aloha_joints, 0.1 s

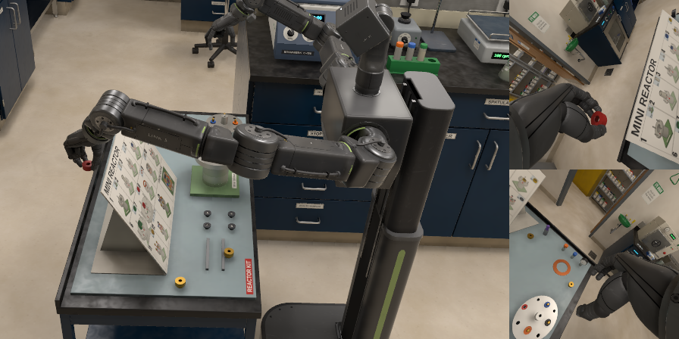R joints 121 100 -95 99 89 -78 -1, 412 -537 320, 0 -1 -100, 100 0 0, 54, tips 12 5 105, 20 72 105, 5 72 105, -8 34 55, -18 33 50. L joints 107 24 -102 38 118 -65 -24, 711 204 345, 0 0 -100, -82 58 0, 19, tips 13 -23 104, 21 -54 105, 5 -55 105, -8 -35 47, -18 -35 43. Torso joints 729. Base. Camera 451 1341 1146, -8 -82 -57, -100 4 8
[1.873, 0.416, -1.786, 0.660, 2.061, -1.134, -0.414, 0.23, 0.013, -0.023, 0.104, 0.021, -0.054, 0.105, 0.005, -0.055, 0.105, -0.008, -0.035, 0.047, -0.018, -0.035, 0.043, 2.105, 1.750, -1.664, 1.736, 1.553, -1.368, -0.021, 0.67, 0.012, 0.005, 0.105, 0.020, 0.072, 0.105, 0.005, 0.072, 0.105, -0.008, 0.034, 0.055, -0.018, 0.033, 0.050, 0.729, 0.000, 0.000, 0.000]

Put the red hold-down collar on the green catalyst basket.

[1.874, 0.416, -1.786, 0.661, 2.061, -1.135, -0.413, 0.06, 0.013, -0.032, 0.103, 0.019, -0.050, 0.104, 0.005, -0.050, 0.103, -0.008, -0.035, 0.047, -0.018, -0.035, 0.043, 2.105, 1.749, -1.664, 1.732, 1.554, -1.368, -0.024, 0.67, 0.013, 0.005, 0.105, 0.020, 0.073, 0.106, 0.005, 0.073, 0.105, -0.008, 0.034, 0.055, -0.018, 0.033, 0.050, 0.729, 0.001, -0.048, -0.002]
